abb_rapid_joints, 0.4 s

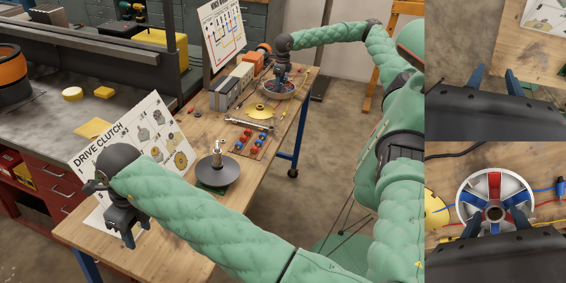R joints 107 73 -101 125 -83 91 -128, 600 -377 49, 0 0 -100, 0 -100 0, 62. L joints -2 104 12 96 105 -97 9, 612 724 198, 0 0 -100, 0 -100 0, 46. Torso joints 502. Base. Camera 253 1045 807, 36 -70 -61, -90 -44 -2
T_ROB_R: MoveAbsJ [107.4,72.9,-101.3,125.3,-82.8,91.4,-128.0], vmax, fine, tool0;
T_ROB_R: g_MoveTo 61.9;
T_ROB_L: MoveAbsJ [-1.8,104.3,11.8,96.3,105.4,-97.5,9.2], vmax, fine, tool0;
T_ROB_L: g_MoveTo 46.1;
Set_torso [502.5];
Set_base [0.0,0.0,0.0];

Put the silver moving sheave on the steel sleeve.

T_ROB_R: MoveAbsJ [107.4,72.9,-101.3,125.2,-82.8,91.4,-128.0], vmax, fine, tool0;
T_ROB_R: g_MoveTo 21.9;
T_ROB_L: MoveAbsJ [-1.9,104.3,11.8,96.2,105.4,-97.4,9.1], vmax, fine, tool0;
